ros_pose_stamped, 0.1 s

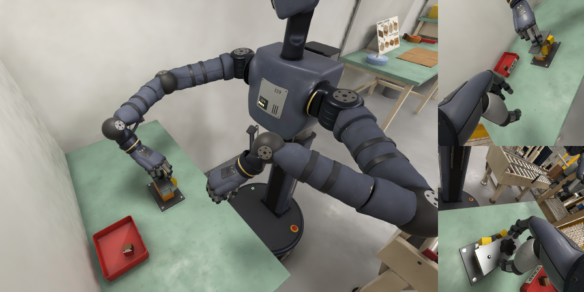R 564 -94 122, 0 0 -100, -59 81 0, 55, tips 15 12 124, 24 82 125, 6 82 125, -10 40 66, -21 39 59. L 466 167 201, 0 0 -100, -84 54 0, 22, tips 15 -21 124, 16 -73 125, 7 -43 74, -10 -40 66, -22 -39 59. Base. Camera 688 466 737, -43 -60 -68, -81 59 -1
right_pose: {position: {x: 0.5642, y: -0.0940, z: 0.1216}, orientation: {x: -0.310, y: 0.951, z: 0.001, w: 0.000}}
right_gripper: {position: 0.0552}
right_thumb: {thumb_x: 0.0145, thumb_y: 0.0120, thumb_z: 0.1240}
right_index: {index_x: 0.0237, index_y: 0.0821, index_z: 0.1253}
right_middle: {middle_x: 0.0060, middle_y: 0.0823, middle_z: 0.1251}
right_ring: {ring_x: -0.0098, ring_y: 0.0403, ring_z: 0.0658}
right_little: {little_x: -0.0213, little_y: 0.0393, little_z: 0.0593}
left_pose: {position: {x: 0.4664, y: 0.1667, z: 0.2014}, orientation: {x: -0.478, y: 0.878, z: 0.001, w: 0.002}}
left_gripper: {position: 0.0224}
left_thumb: {thumb_x: 0.0150, thumb_y: -0.0206, thumb_z: 0.1242}
left_index: {index_x: 0.0156, index_y: -0.0727, index_z: 0.1255}
left_middle: {middle_x: 0.0066, middle_y: -0.0432, middle_z: 0.0737}
left_ring: {ring_x: -0.0098, ring_y: -0.0403, ring_z: 0.0656}
left_little: {little_x: -0.0215, little_y: -0.0392, little_z: 0.0592}
base: {forward: 0.0000, left: 0.0000, turn_left: 0.000}

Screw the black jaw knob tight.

right_pose: {position: {x: 0.5640, y: -0.0945, z: 0.1217}, orientation: {x: -0.310, y: 0.951, z: 0.001, w: 0.000}}
right_gripper: {position: 0.0455}
right_thumb: {thumb_x: 0.0145, thumb_y: 0.0170, thumb_z: 0.1240}
right_index: {index_x: 0.0237, index_y: 0.0771, index_z: 0.1253}
right_middle: {middle_x: 0.0060, middle_y: 0.0772, middle_z: 0.1251}
right_ring: {ring_x: -0.0098, ring_y: 0.0404, ring_z: 0.0652}
right_little: {little_x: -0.0210, little_y: 0.0391, little_z: 0.0593}
left_pose: {position: {x: 0.4660, y: 0.1663, z: 0.2017}, orientation: {x: -0.478, y: 0.878, z: 0.001, w: 0.002}}
left_gripper: {position: 0.0222}
left_thumb: {thumb_x: 0.0152, thumb_y: -0.0208, thumb_z: 0.1242}
left_index: {index_x: 0.0159, index_y: -0.0734, index_z: 0.1254}
left_middle: {middle_x: 0.0066, middle_y: -0.0438, middle_z: 0.0732}
left_ring: {ring_x: -0.0099, ring_y: -0.0412, ring_z: 0.0649}
left_little: {little_x: -0.0210, little_y: -0.0390, little_z: 0.0584}
